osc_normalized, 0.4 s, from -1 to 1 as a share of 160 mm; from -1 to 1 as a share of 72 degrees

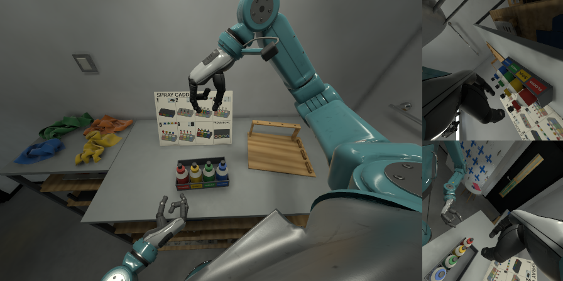R 409 -216 405, 0 0 -100, 36 93 0, 16, tips 15 25 124, 16 68 125, 7 43 74. L 352 -47 142, 91 -40 -9, 40 92 0, 23, tips 15 -20 124, 15 -74 125, 6 -44 74. Base. Head -32 45. Camera 115 -44 616, 60 -38 -70, -54 -84 0

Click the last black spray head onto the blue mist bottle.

done
